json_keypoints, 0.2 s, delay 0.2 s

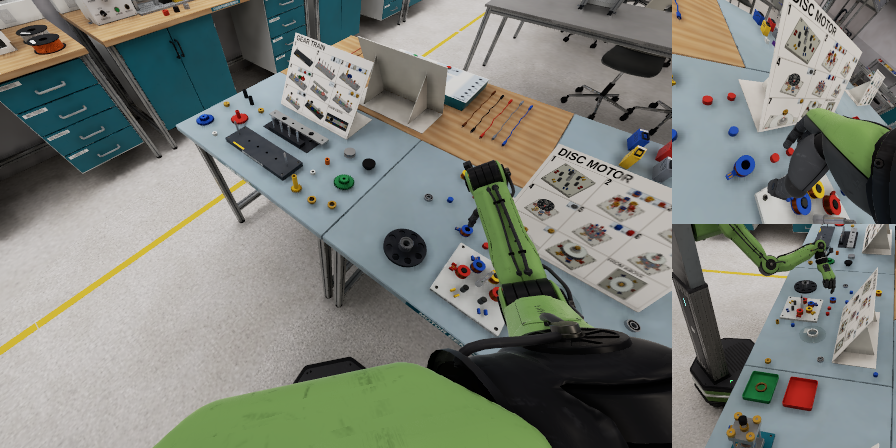R 454 -514 102, -2 5 -100, -19 -98 -5, 35, tips 15 12 124, 15 81 125, 6 44 74, -10 40 66. Base. Head -10 56. Camera 120 -13 729, 55 -10 -83, -18 -98 0
{"arm": {"points": [456.7, -520.1, 222.3, 459.6, -486.9, 103.8, 449.1, -540.9, 101.2], "thumb": [14.9, 12.2, 124.1], "index": [14.7, 81.0, 125.0], "middle": [6.5, 43.5, 74.1], "ring": [-9.9, 40.4, 65.7]}, "base": [0.0, 0.0, 0.000], "head": [-0.178, 0.981]}

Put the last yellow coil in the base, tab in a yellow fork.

{"arm": {"points": [516.3, -539.6, 229.0, 512.7, -503.5, 111.1, 517.2, -560.0, 107.3], "thumb": [15.0, 11.0, 124.1], "index": [14.7, 81.7, 125.0], "middle": [6.5, 43.6, 73.5], "ring": [-9.9, 40.4, 65.3]}, "base": [0.1, 0.0, -0.001]}
